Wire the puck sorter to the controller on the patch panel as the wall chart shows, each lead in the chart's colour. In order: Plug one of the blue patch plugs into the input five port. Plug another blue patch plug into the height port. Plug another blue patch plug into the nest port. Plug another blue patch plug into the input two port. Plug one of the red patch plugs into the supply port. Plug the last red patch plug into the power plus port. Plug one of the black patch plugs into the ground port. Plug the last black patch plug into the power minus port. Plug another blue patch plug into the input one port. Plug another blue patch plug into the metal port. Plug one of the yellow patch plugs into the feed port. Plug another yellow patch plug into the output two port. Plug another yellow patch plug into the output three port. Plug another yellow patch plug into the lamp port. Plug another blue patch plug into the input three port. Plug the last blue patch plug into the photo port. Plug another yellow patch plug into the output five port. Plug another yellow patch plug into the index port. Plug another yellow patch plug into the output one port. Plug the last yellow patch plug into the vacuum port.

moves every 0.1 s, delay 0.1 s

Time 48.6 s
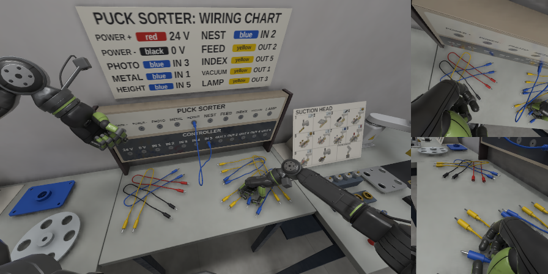C540 R544651324474585455413500550005t518532606i518561608m507543574r490540566l479539560e606594268 L445568326584549476534418454013t517473607i517433608m506457574r490460566l478461560e371553269 E513540

Rt500503500i501495500
Rt500504500i501495500
Ri501495500
Rt500503499i500496498r500501500l500500499
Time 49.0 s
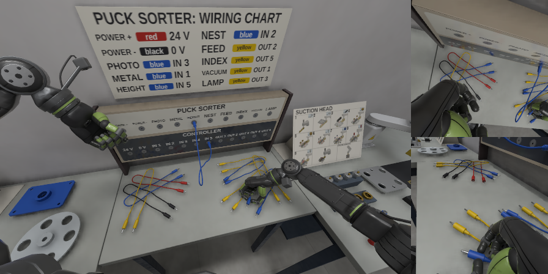C540 R544651324474585455413500550001t518534607i519557609m507543574r490540566l479539560e606594268 L445568326584549476534418454013t517473607i517433608m506457574r490460566l478461560e371553268 E513540

Rt501510495i502490494m500500498r500501498l500500498
Rt502517490i503484489m500500497r500500497l501500497
Rt502518489i503483488m500500497r500500497
Rm500500497r500500497l501501497
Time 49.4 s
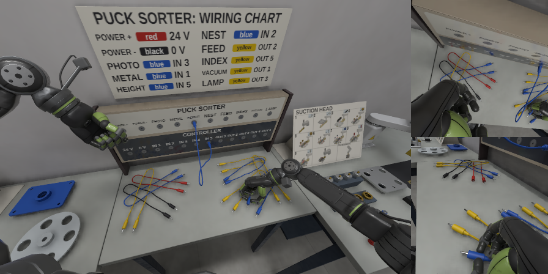C540 R544651324474585455413500550000t517535606i519556608m507543571r490540563l479539557e606594268 L445568326584549476534418454013t517473607i517433608m506457574r490460566l478461560e371553268 E513540

R501500498m500500497r500500497
R501499498m500500497r500500497l500500498
R501497499m500500497r500500497l500500498
R501493499500500501500
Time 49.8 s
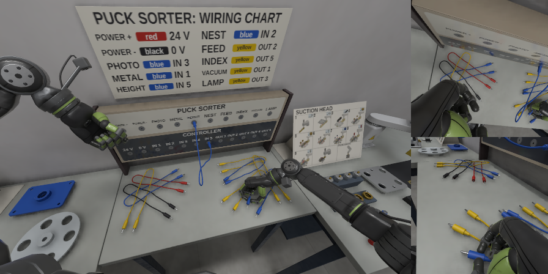C540 R544650323474585454413501550000t517535606i519556608m507543568r490540560l479539554e606594268 L445568326584549476534418454013t517473607i517433608m506457574r490460566l478461560e371553268 E513540

R501489499t502514492i503486491m500500497r500501497l500501498
R501485500t501509495i501490494m500500497l500501498
R501482500t501508496i502491495l500501498e505490502
R501487499m500501498r500501499
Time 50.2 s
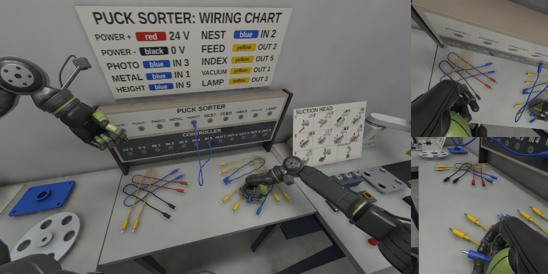C540 R544645324474585454413500550000t517535606i518556608m507543564r490541557l479541552e608591268 L445567326584549476534418454013t517473607i517433608m506457574r490460566l478461560e371553268 E513540

Rl500501499
hold
Rm500501499r499501499
hold
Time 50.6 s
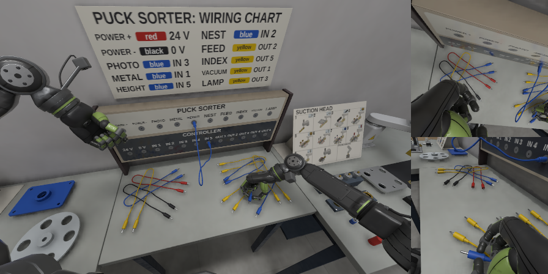C540 R544644324474585454413500550001t517535606i520556608m507545563r490542556l478542551e608590268 L445567326584549476534418454013t517473607i517433608m506457574r490460566l478461560e371553268 E513540

hold
hold
R501492499499500500500
R502484501498502499500
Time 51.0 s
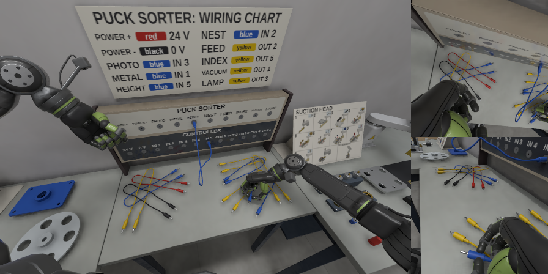C540 R544642324474584453413501550001t517535606i520556608m507545562r490542556l478542551e608590268 L445567326584549476534418454013t517473607i517433608m506457574r490460566l478461560e371553268 E513540

R506474506496508498500
R511466511492513497500
R517461517486519496500
R522459522482524496500
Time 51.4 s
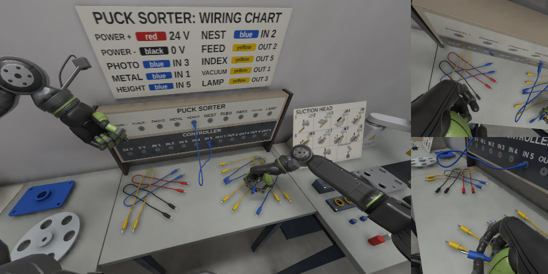C540 R548630328468580449424511564001t517535606i520556608m507545562r490542556l478542551e611583270 L445567326584549476534418454013t517473607i517433608m506457574r490460566l478461560e371553268 E513540

R524459525481526498500e503474510
R523459526480526500500
R522458525480525502500
R521458524481524503500
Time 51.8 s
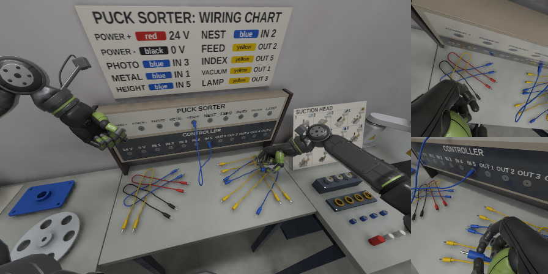C540 R557611339448564443452534581001t517535606i520556609m507545562r490542556l478542551e611573274 L445567326584549476534418454013t517473607i517433608m506457574r490460566l478461560e371553268 E513540

R523459525482524506500
R524459524483523508500
R520457518484521509500
R514454512486520510500e502483501
